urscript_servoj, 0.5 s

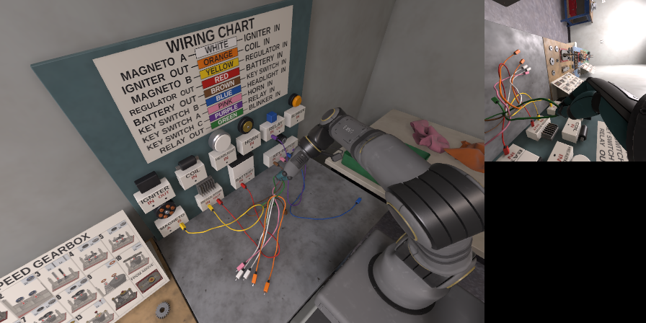R joints -80 31 -105 122 -101 -89 15, 428 72 305, 55 14 -82, -25 97 0, 0, tips 13 34 105, 14 42 105, 5 38 53. Torso joints 595. Base. Camera 125 401 800, 60 -40 -69, -62 -78 -8
servoj([-1.3975, 0.5415, -1.8259, 2.1223, -1.7708, -1.5477, 0.2697])
rq_move(255)
set_thumb([0.013, 0.034, 0.105])
set_index([0.014, 0.042, 0.105])
set_middle([0.005, 0.038, 0.053])
set_torso([0.595])
set_base([0.000, 0.000, 0.0000])

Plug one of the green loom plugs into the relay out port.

servoj([-1.3432, 0.4307, -1.7470, 1.8886, -1.8383, -1.6991, 0.2322])
set_thumb([0.017, 0.066, 0.089])
set_index([0.020, 0.012, 0.088])
